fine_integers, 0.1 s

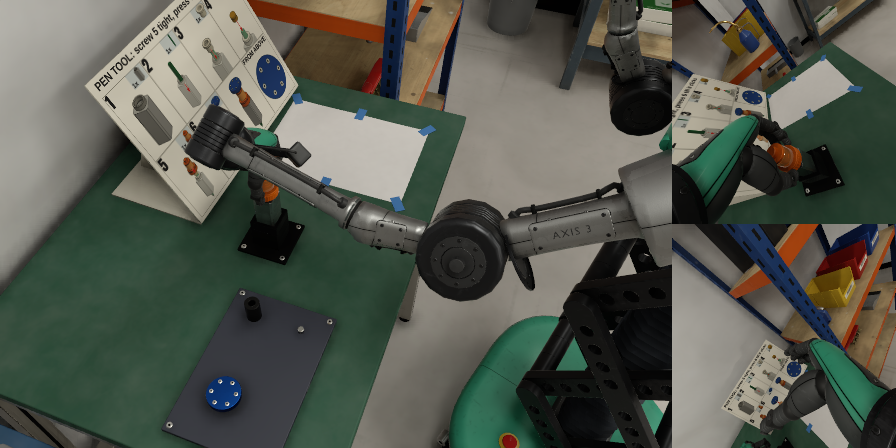R 508 -31 447, 61 74 -29, 70 -67 -25, 96, tips 15 -12 123, 21 106 124, 4 106 125, -13 107 122, -28 104 102. L 589 319 137, 0 0 -100, -42 91 0, 36, tips 15 -20 124, 24 -71 125, 6 -71 125, -10 -42 56, -22 -41 52. Base. Camera 108 764 841, 38 -50 -78, -79 -61 0
50839,-3146,44706,-20064,-6481,-13151,9600,1498,-1196,12309,2110,10565,12424,397,10618,12530,-1253,10669,12163,-2812,10437,10222,58910,31871,13679,-6777,30670,13,3609,1531,-2006,12416,2421,-7096,12530,567,-7133,12523,-987,-4150,5630,-2209,-4056,5179,0,0,0

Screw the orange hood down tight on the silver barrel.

50728,-3096,44752,-20061,-6492,-13155,9600,1493,-1193,12310,2112,10562,12425,393,10616,12531,-1256,10666,12164,-2814,10434,10224,58871,31931,13655,-12889,28655,30,4115,1526,-1757,12416,2420,-7550,12531,566,-7592,12522,-997,-4148,5606,-2180,-4047,5208,10,-5,-2
